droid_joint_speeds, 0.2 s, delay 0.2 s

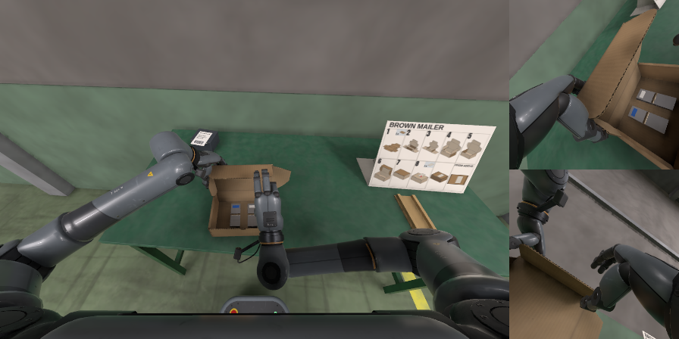R joints 34 42 -91 116 -79 -95 106, 429 -18 251, 96 5 -26, 26 2 97, 63, tips 17 7 124, 27 87 124, 6 87 124, -13 40 66. L joints 23 56 -33 128 48 -71 29, 510 142 185, -7 -1 -100, -86 51 5, 64, tips 16 -7 124, 27 -86 125, 6 -87 124, -16 -87 121. Torso joints 764. Base. Head 0 49. Camera 128 0 666, 66 0 -75, 0 -100 0

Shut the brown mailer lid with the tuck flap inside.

[0.04, 0.91, -0.01, 0.47, 0.25, 0.39, 0.46, 0.33, 0.000, 0.000, 0.000, 0.000, 0.000, 0.000, 0.000, 0.000, 0.000, 0.000, 0.000, 0.000, -0.01, 0.01, 0.01, 0.01, 0.01, 0.00, 0.00, 0.36, 0.000, 0.000, 0.000, 0.000, 0.000, 0.000, 0.000, 0.000, 0.000, 0.000, 0.000, 0.000, -0.002, 0.000, 0.000, 0.00, 0.00, 0.00]
